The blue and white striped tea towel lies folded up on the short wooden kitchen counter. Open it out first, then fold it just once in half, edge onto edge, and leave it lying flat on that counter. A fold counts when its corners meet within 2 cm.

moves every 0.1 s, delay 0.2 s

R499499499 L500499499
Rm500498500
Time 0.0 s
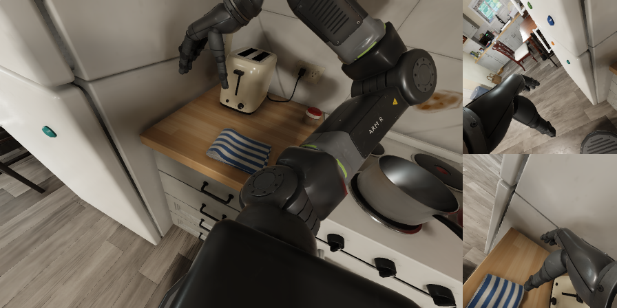C546 R493539346500600500409500542096t515488623i521606624m504606625r487607622l472604602e586520324 L443519265500600500591500458096t515512623i521394624m504394625r487393622l472396602e435490182

Ri498500500m500481499r500489501l500498501
R500499499i496500500m500456485r500458494l502476507 L499500499
Ri495500500m502445462r502437467l506446496
Rm502460457r503450448l507439468
Ri498500500m502483470l505462455
Rl501489465
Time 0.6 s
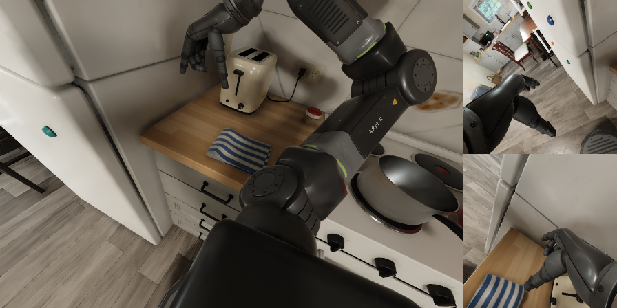C546 R493539346500600500409500542076t515488623i517605624m505552599r488549602l476562605e586520324 L443519265500600500591500458096t515512623i521394624m504394625r487393622l472396602e435490183

Rm500499494l500500486
Rm500500495r500501495l501500495
Rl501501497 Lm500502500
Rr500500498l501501499 Li498500500m500519499r500511501l500502501
Rr500500499l500501499 Li496500500m500544485r500542494l502524507
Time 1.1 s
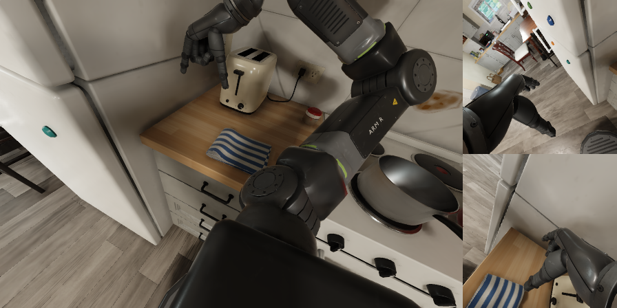C546 R493539346500600500409500542072t515488623i515605624m506544575r490540568l479538562e586520324 L443519265500600500591500458096t515512623i521394624m504394625r487393622l472396602e435490183

Li495500500m502555462r502563467l506554496
Lm502540457r503550448l507561468
Li498500500m502517470l505538455
Ll501511465
Lm500501494l500500486
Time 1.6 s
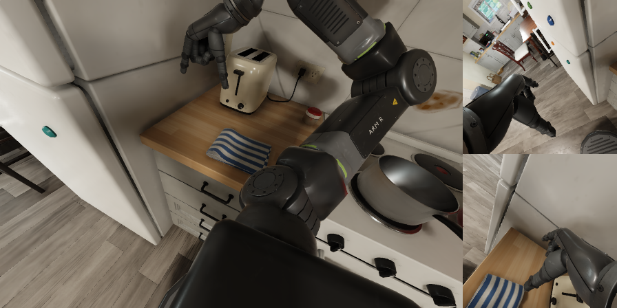C546 R493539346500600500409500542072t515488623i515605624m506544574r490540566l479539560e586520324 L443519265500600500591500458072t515512623i516396624m506455585r490460580l478459586e435490182

Lm500500495r500499495l501500495
Ll501499497
R499500499 L499500499r500500498l501499499
Re502497501 Lr500500499l500499499e500496500
Re503494501 Le500494499
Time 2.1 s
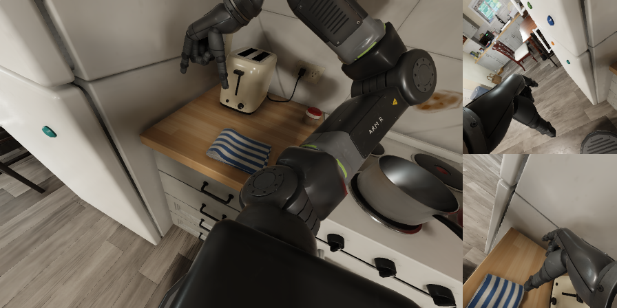C546 R493539346500600500409500542072t515488623i515605624m506544574r490540566l479539560e586520324 L443519265500600500591500458072t515512623i515394624m506456575r490460567l479462561e435490182

Re503492502 Le500491499
Re503493502 Le499492499
Re504491502 L499501499e500489498
Re504489502 Le500488498
Re505487502 Le500486498
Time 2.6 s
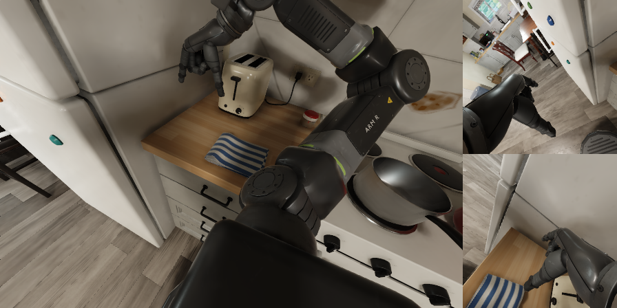C545 R490544347500600500409500542072t515488623i515606624m506544574r490540566l479539560e584522326 L440524266500600500591500458072t515512623i515394624m506456574r490460566l479461560e433491183

Re505486502 Le500486499
R499500499e505485502 Le500485499
Re505484502 Le500484499
Re505483502 Le500483500
Re504482502 Le500483500
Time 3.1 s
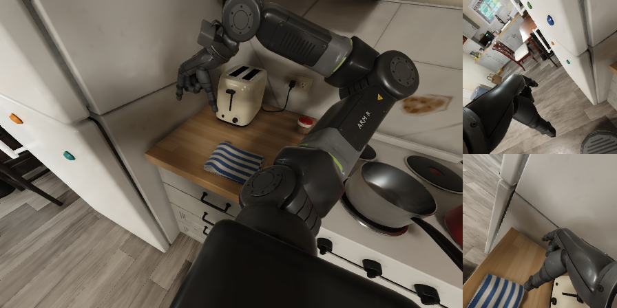C545 R484554350500600500409500541072t515488623i515606624m506544574r490540566l479539560e581525329 L434534268500600500591500458072t515512623i515394624m506456574r490460566l479461560e427495184

Re504482502 Le500483500
Re504482502 Le499484501
Re503481502 Le499484501
Re503481501 L499499499e499483502
R499499499e502481502 Le499483502
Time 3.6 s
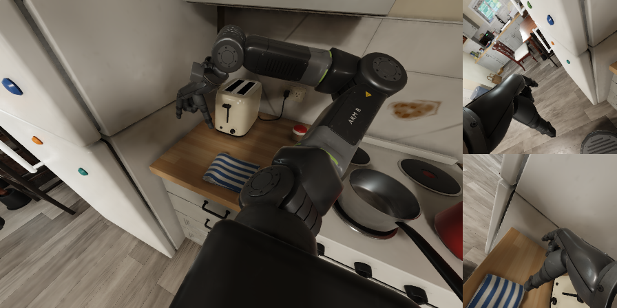C544 R478568352500600499409500541072t515488623i515606624m506544574r490540566l479539560e577530333 L428548271500600500591500458072t515512623i515394624m506456574r490460566l479461560e421500186

Re502480502 Le499483503
Re501479502 Le499483504
Re501479502 Le499483504
Re500480502 Le499484504
Re500481502 Le498485505
